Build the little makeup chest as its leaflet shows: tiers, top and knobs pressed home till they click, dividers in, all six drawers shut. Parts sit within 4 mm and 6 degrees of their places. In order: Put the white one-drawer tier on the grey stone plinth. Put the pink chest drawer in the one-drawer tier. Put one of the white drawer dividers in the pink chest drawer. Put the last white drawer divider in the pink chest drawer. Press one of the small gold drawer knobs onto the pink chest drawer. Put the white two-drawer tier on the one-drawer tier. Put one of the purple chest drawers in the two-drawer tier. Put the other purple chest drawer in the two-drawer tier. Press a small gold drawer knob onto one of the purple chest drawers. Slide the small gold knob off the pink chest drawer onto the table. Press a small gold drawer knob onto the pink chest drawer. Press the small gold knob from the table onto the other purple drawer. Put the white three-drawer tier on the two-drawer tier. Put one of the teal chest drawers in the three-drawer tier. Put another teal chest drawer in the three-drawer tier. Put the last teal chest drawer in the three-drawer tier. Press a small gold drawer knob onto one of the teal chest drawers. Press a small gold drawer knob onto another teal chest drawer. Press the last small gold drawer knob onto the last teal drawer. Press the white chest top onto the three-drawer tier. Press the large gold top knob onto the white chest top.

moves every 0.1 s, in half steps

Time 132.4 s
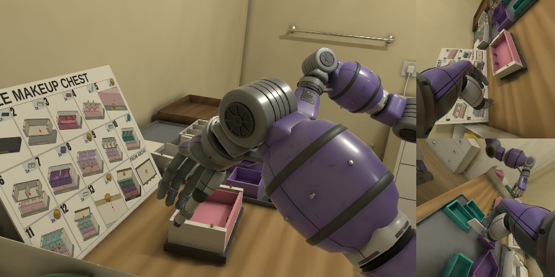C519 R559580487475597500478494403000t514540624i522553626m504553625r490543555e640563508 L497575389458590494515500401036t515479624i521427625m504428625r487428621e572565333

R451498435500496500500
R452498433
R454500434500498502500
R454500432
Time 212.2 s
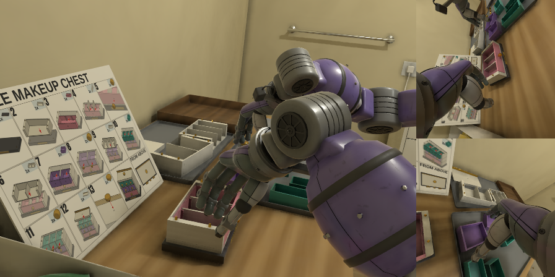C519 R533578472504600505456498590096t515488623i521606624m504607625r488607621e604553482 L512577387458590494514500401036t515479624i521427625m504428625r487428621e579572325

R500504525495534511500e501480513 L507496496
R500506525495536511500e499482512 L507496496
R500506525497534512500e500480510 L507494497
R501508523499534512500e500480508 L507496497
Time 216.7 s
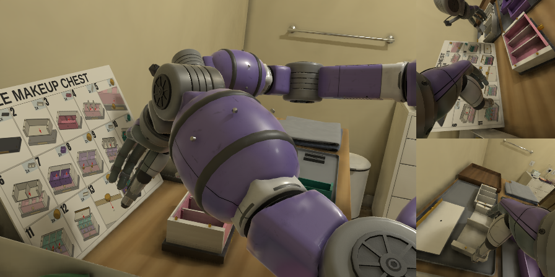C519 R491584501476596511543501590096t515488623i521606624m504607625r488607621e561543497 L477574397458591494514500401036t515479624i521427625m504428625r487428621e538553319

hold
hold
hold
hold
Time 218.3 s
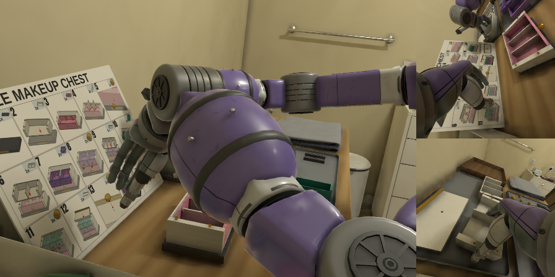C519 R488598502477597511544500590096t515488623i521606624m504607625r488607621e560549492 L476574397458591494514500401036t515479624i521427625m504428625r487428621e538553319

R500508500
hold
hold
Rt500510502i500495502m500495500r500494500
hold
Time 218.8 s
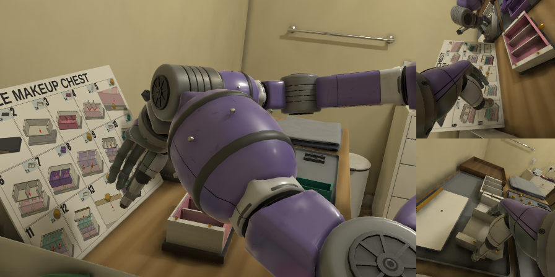C519 R488598502477597511544500590096t515492624i521605625m504604625r488603621e560550492 L476574397458591494514500401036t515479624i521427625m504428625r487428621e538553319

Rt500508501i500499500m500495500r500495500
Rt500501500i500501500m500495500r500494500
Rt500499500m500495500
Rm500495500r500499500
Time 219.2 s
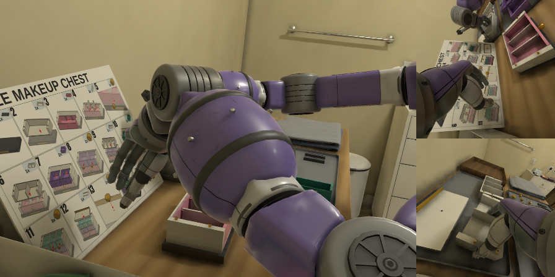C519 R488598502477597511544500590095t515492624i521605624m504599625r488598621e560550492 L476574397458591494514500401036t515479624i521427625m504428625r487428621e538553319

Rt500516502i500489503m500498500r500498501
Rt501532502i499482504m500496501r500497501
Rt501542499i499477504m500492501r500494501
Rt501538498m500490500
Rt501537499m500489500
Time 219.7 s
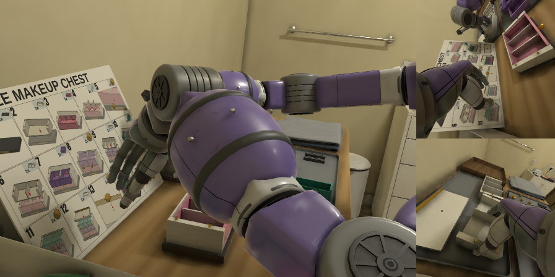C519 R488598502477597512544500590088t515498625i521602625m504599626r487599622e560550492 L476574397458591494514500401036t515479624i521427625m504428625r487428621e538553319

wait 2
R498496500
R499492498
R499488498
R500486498
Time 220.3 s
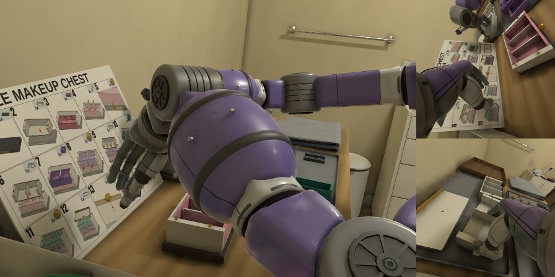C519 R488597501477597511544500590088t515498625i521602625m503599626r487599622e560549492 L476574397458591494514500401036t515479624i521427625m504428625r487428621e538553319

R501480496
R503476497
R503470495t499537498i500479503m501489500
R506468491
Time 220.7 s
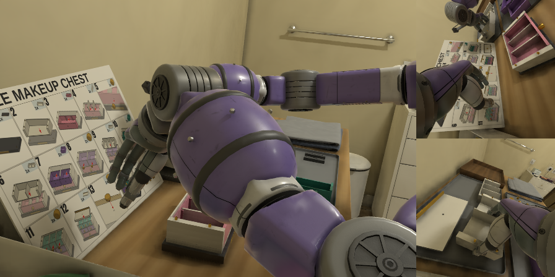C519 R488593501477597511544500590088t515498625i521602625m503599626r487599622e560547493 L476574397458591494514500401036t515479624i521427625m504428625r487428621e538553319

R506466491e500482508
R506466491
R505474495
R503480495
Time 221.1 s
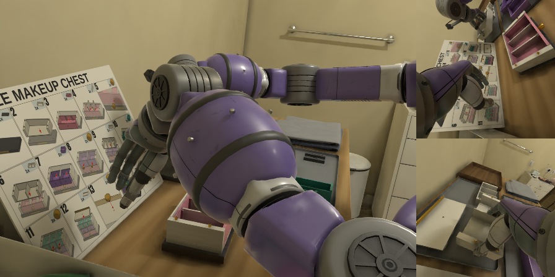C519 R489586499477597511544500590087t514498624i521600626m504599626r487599622e560544494 L476574397458591494514500401036t515479624i521427625m504428625r487428621e538553319

hold
hold
hold
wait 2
B495500500
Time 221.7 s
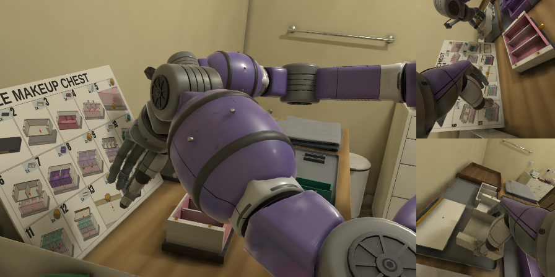C519 R489585498477597511544500590087t514498624i521600626m504599626r487599622e560544494 L476574397458591494514500401036t515479624i521427625m504428625r487428621e538553319

R502498500502500500500 B483500500
Rt501537499i499482503r501493501 B467500500
B456500500
B454500499
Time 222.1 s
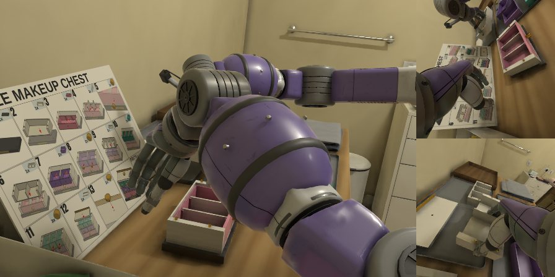C519 R501585495477597512544500590087t514498624i521601625m504599626r488599622e571544491 L488574394458591494514499401036t515479624i521427625m504428625r487428621e549553316

B461500499
B478500500
hold
hold
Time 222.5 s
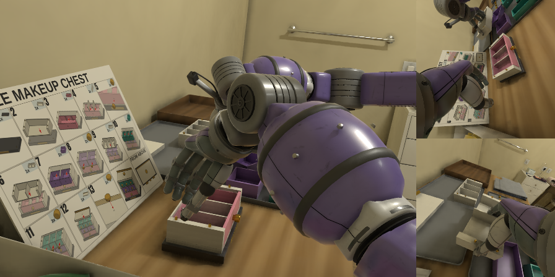C519 R512584492476596512544500590087t514498624i521601625m504599626r488599622e582544488 L499574390458591494514500401036t515479624i521427625m504428625r487428621e560553313

hold
hold
R502496499
hold
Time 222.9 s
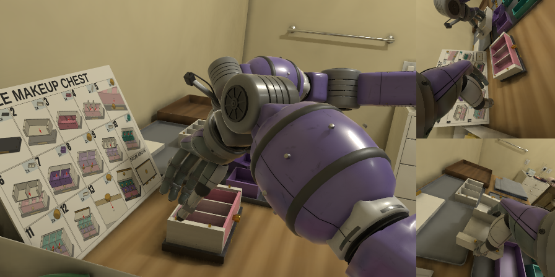C519 R511585492476596512544500590087t514498624i521601625m504599626r488599622e581544488 L498574391458591494514500401036t515479624i521427625m504428625r487428621e559553313

hold
hold
hold
R503496497500492500500
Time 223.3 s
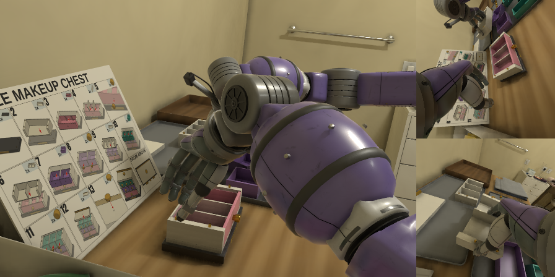C519 R511585492476596512544500590087t514498624i521601625m504599626r488599622e581544488 L498574391458591494514500401036t515479624i521427625m504428625r487428621e559553313

R506494493500482500500t502537499r500493501
R509494488500474500500
R510492484500468498500e521496532
R510492482500466498500
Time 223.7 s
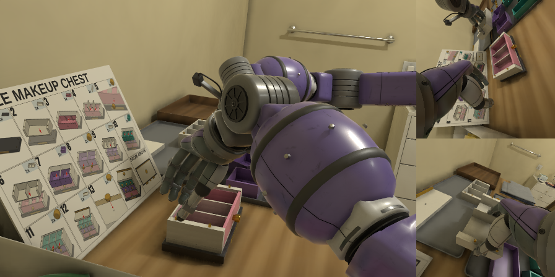C519 R512584489475597507527500596087t515498624i521601625m504599626r487599622e585544493 L498574391458591494514500401036t515479624i521427625m504428625r487428621e559553313

R510492482500464500500
R510494484500464500500
R508492483500464500500
R508492483500464500500
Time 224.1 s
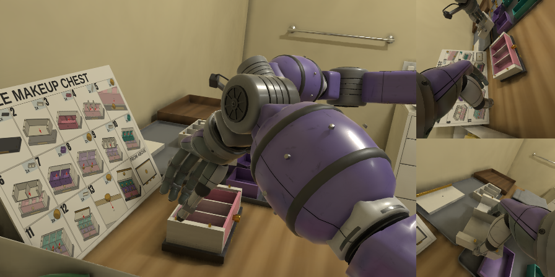C519 R514582485474597500501500600087t515498624i520601625m504599626r487599622e590544500 L498574391458591494514500401036t515479624i521427625m504428625r487428621e559553313

R507492485500464500500e524490528
R507492485500464500500
R508492483500464500500
R506494483500466500500
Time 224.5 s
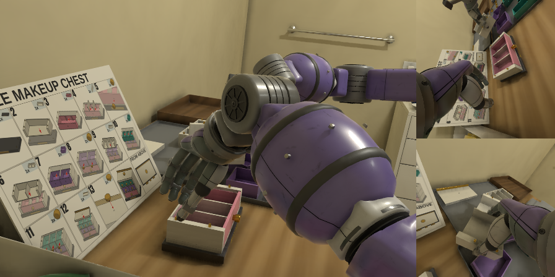C519 R516581482475596493474500597087t515498624i520601625m504599626r487599622e595543505 L498574391458591494514500401036t515479624i521427625m504428625r487428621e559553313

R504494484500466500500t500537499i500482503
R504494484500466500500
R504494484500464500500
R504494482500464500500e520492519
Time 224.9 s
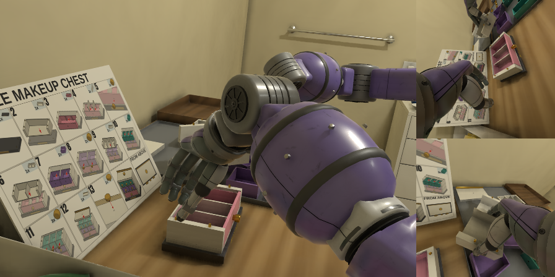C519 R517580478477597487450500587087t515498624i521601625m504599626r487599622e600543509 L498574391458591494514500401036t515479624i521427625m504428625r487428621e559553313

R504496482500464500500
R502496484500466500500
R502496482500464500500
R502496484500464500500
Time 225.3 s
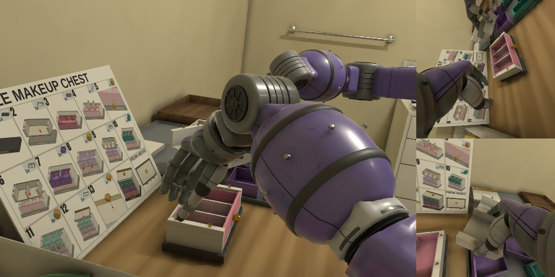C519 R517579474482597481429500570087t515498624i521601625m504599626r487599622e603542512 L498574391458591494514500401036t515479624i521427625m504428625r487428621e559554313

R502496482500464500500
R502494484500466502500t499537498i500482503r501494501e514492511
R500494482500464502500
R498494481500464500500
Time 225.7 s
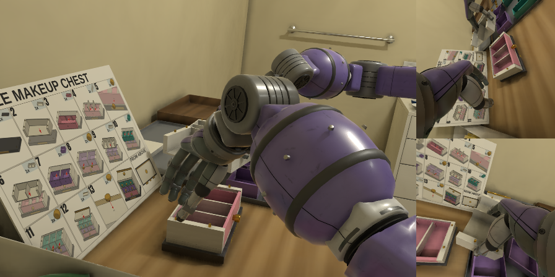C519 R518579470488597477413500549087t514498624i521601625m504599626r488599622e606541514 L498574391458591494514500401036t515479624i521427625m504428625r487428621e559554313

R498496483498464500500
R496498483498464500500
R496500483500468502500
R499498487500480502500
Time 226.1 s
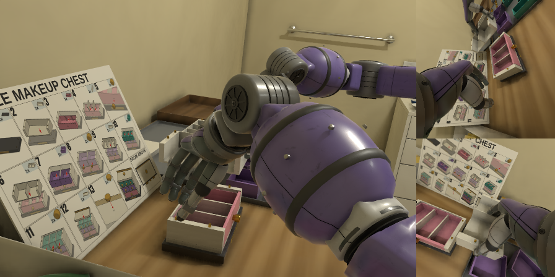C519 R517578466494596474403501524087t514498624i521601625m504599626r488599622e607541514 L498574391458591494514500401036t515479624i521427625m504428625r487428621e559554313

hold
R500498500
hold
hold
hold
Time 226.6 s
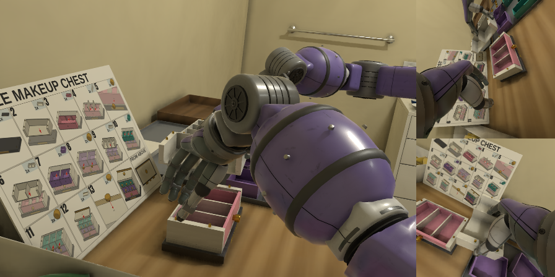C519 R517578465495596474402501522087t514498624i521601625m504599626r488599622e607541514 L498574391458591494514500401036t515479624i521427625m504428625r487428621e559554313

R498500491500486502500t501537499m500489500
R496500483500470502500e495494497
R495498478500464500500
R492496480500464500500
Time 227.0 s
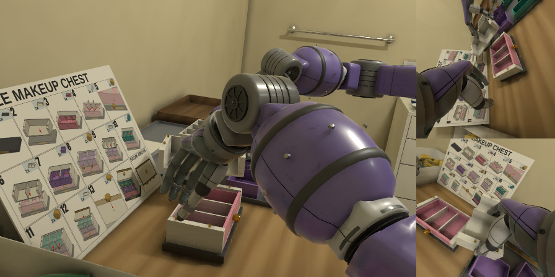C519 R517578462500596473400501504087t514498624i521601625m504599626r488599622e605540514 L498574391458591494514500401036t515479624i521427625m504428625r487428621e559553313

R492498482500464502500
R492498480500464502500
R494498480500466502500
R495498478500464502500
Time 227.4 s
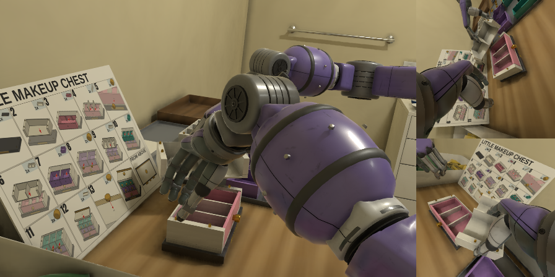C519 R515578458506596474403500478087t514498624i521601625m504599626r488599622e602541511 L498574391458591494514499401036t515479624i521427625m504428625r487428621e559554313

R492498480500464500500
R492498480500466500500
R493498478500464502500t502537499i499483503
R495498478500464502500
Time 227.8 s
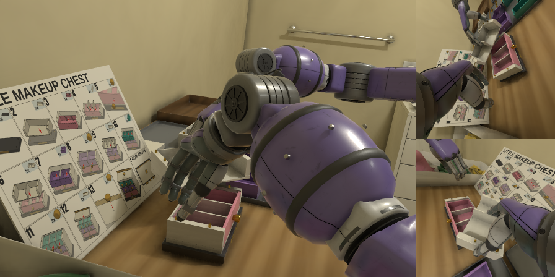C519 R514578454513596476412500453087t514498624i521601625m504599626r488599622e596543506 L498574391458591494514499401036t515479624i521427625m504428625r487428621e559554313

R495498476500464500500
R495500476500466500500e468494468
R493500478500466502500
R493500478500464502500
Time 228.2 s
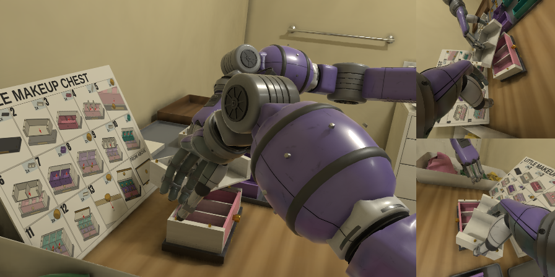C519 R513578449519596480427500431087t515498625i521601625m504599626r488599622e589542499 L498574391458591494514500401036t515479624i521427625m504428625r487428621e559553313

R495500476500464500500
R495498476500466500500
R495500476500464500500
R495500476500464500500
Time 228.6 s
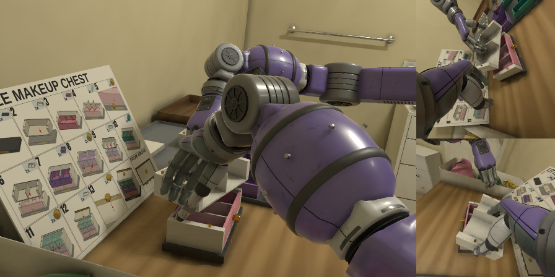C519 R512579444523596486448500414087t515498625i521601625m504599626r488599622e582541489 L498574391458591494514499401036t515479624i521427625m504428625r487428621e559553313

R493500476500466502500
R493500476500466502500
R497500479500472500500
R498498483500480500500
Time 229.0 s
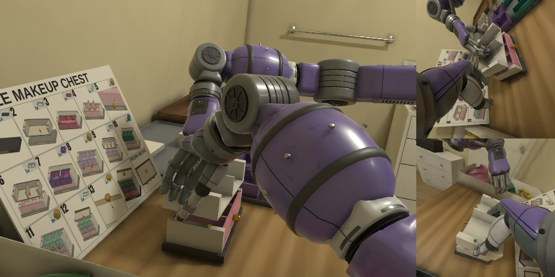C519 R511579439526596491470499404087t515498625i521601625m504599626r488599622e575538476 L498574391458591494514499401036t515479624i521427625m504428625r487428621e559553313

hold
hold
R500500500500500500500
hold
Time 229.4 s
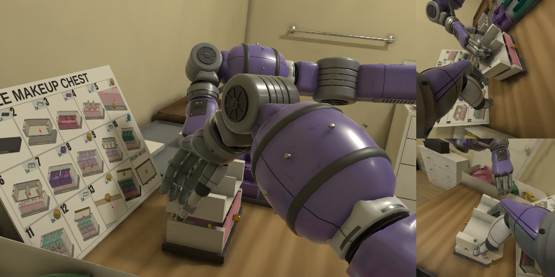C519 R511579438526596493474499403087t515498625i521601625m504599626r488599622e573537473 L498574391458591494514500401036t515479624i521427625m504428625r487428621e559553313

hold
hold
R501500502t500537498i500483503
R501502502
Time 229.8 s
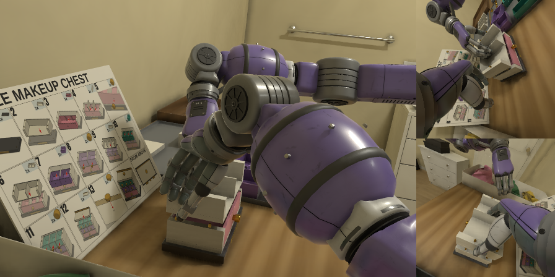C519 R511579438526596493475500403087t515498624i521601625m504599626r488599622e574537473 L498574391458591494514500401036t515479624i521427625m504428625r487428621e559553313

R502506500
R502508500498498501500
R503508503
R503508503
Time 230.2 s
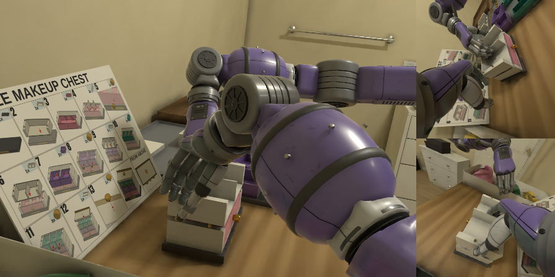C519 R511581439526596492475499403087t515498624i521601625m504599626r488599622e574539474 L498574391458591494514500401036t515479624i521427625m504428625r487428621e559553313

R501506502
R500504502
hold
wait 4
R500500500
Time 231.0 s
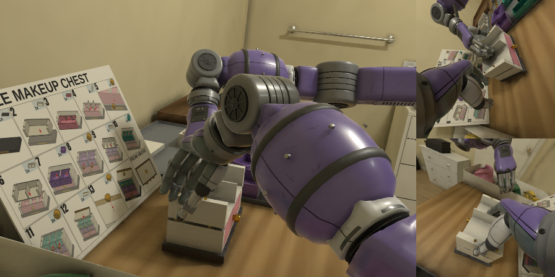C519 R512582439526596492475499403087t515498625i521601625m504599626r488599622e574539474 L498574391458591494514500401036t515479624i521427625m504428625r487428621e559553313

R500502500
hold
R502502500
R501502502
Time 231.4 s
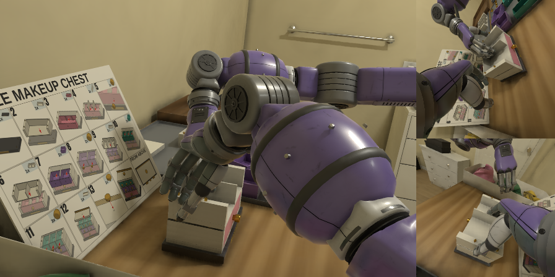C519 R512583439526596492475499403087t515498624i521601625m504599626r488599622e574540474 L498574391458591494514500401036t515479624i521427625m504428625r487428621e559553313

R500504502
R500504500498498500500
R500504500
R500504500
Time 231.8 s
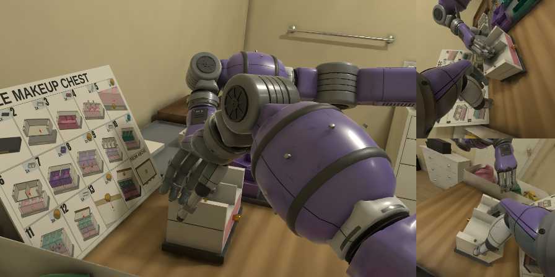C519 R512583439526596491476498403087t515498625i521601625m504599626r488599622e574540474 L498574391458591494514500401036t515479624i521427625m504428625r487428621e559553313

R502504500t499537498m501488500
R502506500
hold
R501506502
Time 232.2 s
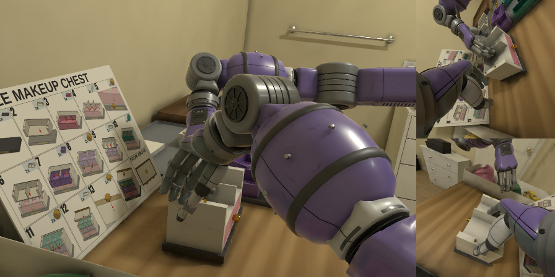C519 R512584439526596492476498403087t515498625i521601625m504599626r487599622e574540474 L498574391458591494514500401036t515479624i521427625m504428625r487428621e559553313

hold
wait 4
R501508502
R501510502502500500500
R500512500
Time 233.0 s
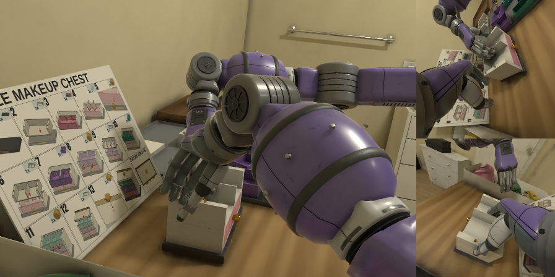C519 R512584439526596492476499403087t515498625i521602625m504599626r488599622e574540474 L498574391458591494514500401036t515479624i521427625m504428625r487428621e559553313

hold
R500514500
R500516500
R500518500502498499500
R500520500
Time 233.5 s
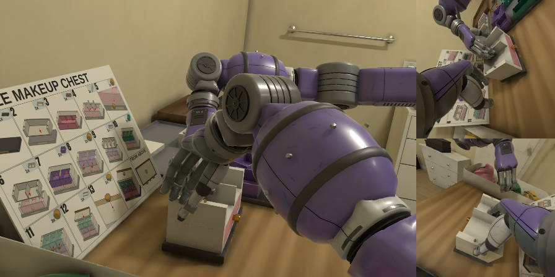C519 R511584439525596492476499403087t515498624i522602625m504599625r488599622e574540473 L498574391458591494514500401036t515479624i521427625m504428625r487428621e559553313

R500522500502500499500
Rt501537499i499478503m500490500r500496500
hold
hold
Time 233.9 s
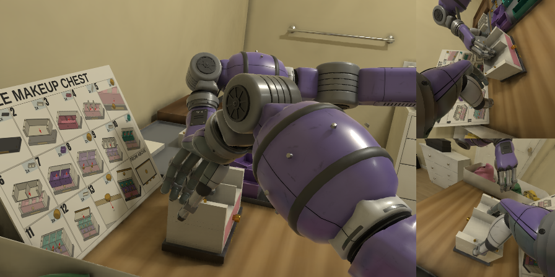C519 R511584439525596493476499403087t516498624i522600625m504599625r488599622e574540473 L498574391458591494514500401036t515479624i521427625m504428625r487428621e559553313

Rr500495501
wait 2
R500516500
R500512502
R500510502500500498500
R500506500
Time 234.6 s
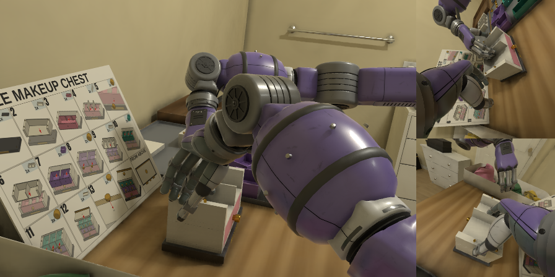C519 R511584439526596492476499403087t516497624i522600626m504598625r488598622e573540472 L498574391458591494514500401036t515479624i521427625m504428625r487428621e559553313

R502502500
R502498500500500500500
R500496500
R500492500498500500500
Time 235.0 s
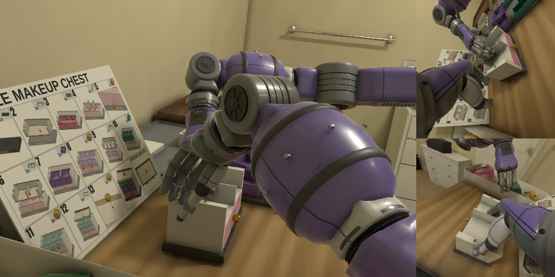C519 R511583439526596492476498403086t516498625i521600626m504599625r488599622e574540473 L498574391458591494514500401036t515479624i521427625m504428625r487428621e559553313

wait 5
R500498500t500519501i500490502m500495500r500498500
R500500500t500501500i500499500m500500501r500501500
R502502500t500499500i500501500m500501500
Rt500499500i500501500m500502500r500502500
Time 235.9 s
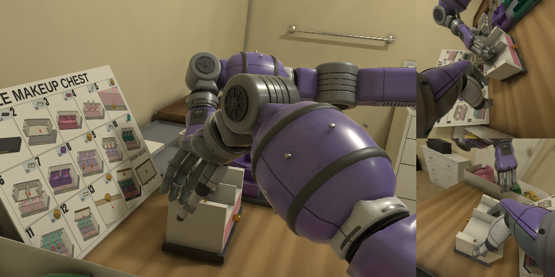C519 R511583439526596492476498403090t516495624i521601625m504600626r488600622e574540473 L498574391458591494514500401036t515479624i521427625m504428625r487428621e559553313

R500502502502500500500t500499500i500501500m500502499r500502500
Rt500498500i500501500m500503500r500503500
Rt500493499i500502500m500505500r500505500
Ri500502499r500505500
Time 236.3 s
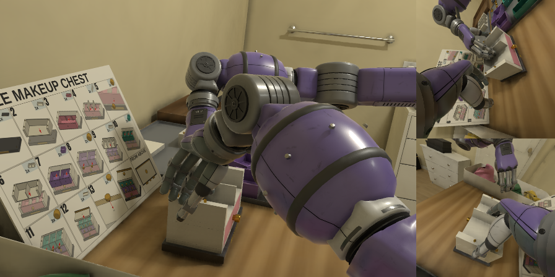C519 R511584439526596492476498403096t515492624i521606624m504604626r487603622e574540473 L498574391458591494514500401036t515479624i521427625m504428625r487428621e559553313

hold
hold
R501488502
R503474503i499500500
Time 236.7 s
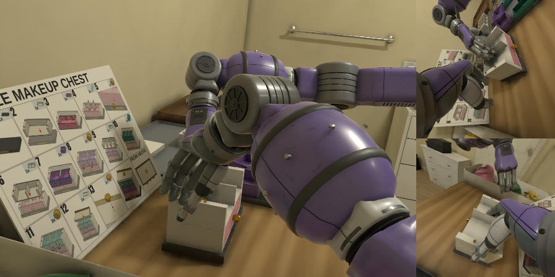C519 R511583439526596492476498403096t515488623i521605624m504606626r487607622e574540473 L498574391458591494514500401036t515479624i521427625m504428625r487428621e559553313

R503460503
R503456503e503476515
R506462518500504502500i500502499
R513476540501510502500
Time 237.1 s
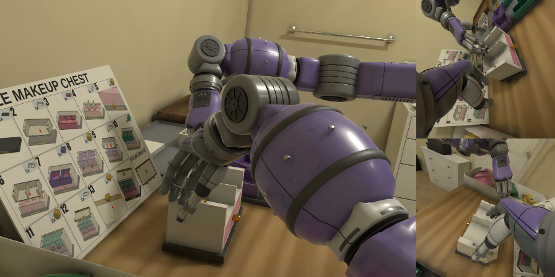C519 R512574441525597492475499403096t516488623i520604625m504606626r487607622e575536478 L498574390458591494514500401036t515479624i521427625m504428625r487428621e559554313

R522494567503514505500
R529510587504518507500i501503499
R535518596504520509500
R538520595506520510500e570514586
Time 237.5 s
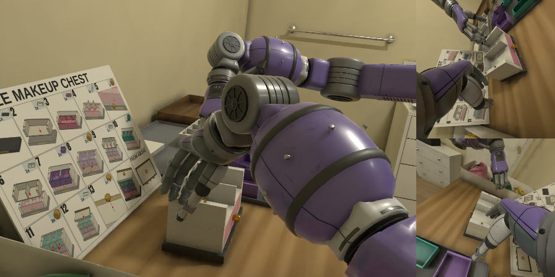C519 R518575458519598493463500407096t516488623i521603625m504606626r487607622e586540496 L498574391458591494514500401036t515479624i521427625m504428625r487428621e559554313

R536518594506520508500i500503499
R533516596504520507500
R531520595504520507500
R533524590506520510500
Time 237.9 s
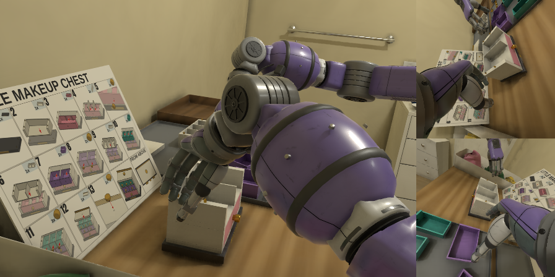C519 R525579478512599495450501414096t516488623i521606624m504606626r487607622e601542510 L498574391458591494514500401036t515479624i521427625m504428625r487428621e559553313

R534526586506520510500
R531526581504518507500e561500537
R529526581504516507500
R529524579504516507500
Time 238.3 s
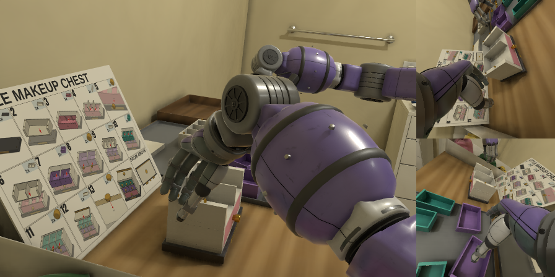C519 R532585496505600497438501421096t516488623i521606624m504606626r487607622e615543518 L498574391458591494514500401036t515479624i521427625m504428625r487428621e559553313

R526520566505514505500
R517514543503510503500
R508508520
hold
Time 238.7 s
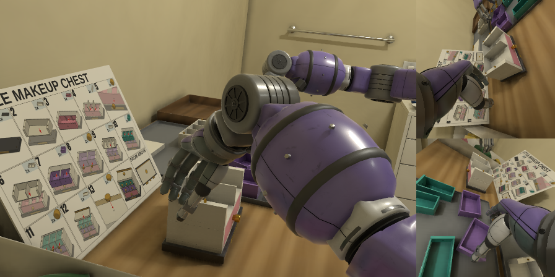C519 R536588506502600499432501426096t516488623i521606624m504606626r487607622e622544521 L498574391458591494514500401036t515479624i521427625m504428625r487428621e559553313

R500500500
R500500500
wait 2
R500506500500500502500
R502514500501500502500
R502520500501500502500
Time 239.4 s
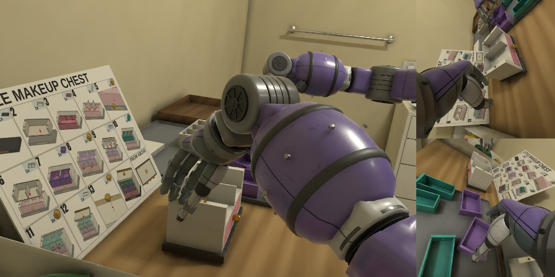C519 R536589506501600500432501426096t516488623i521606624m504606626r487607622e622544521 L498574391458591494514500401036t515479624i521427625m504428625r487428621e559553313

R502522500
R501522502
R501520502
R500518502
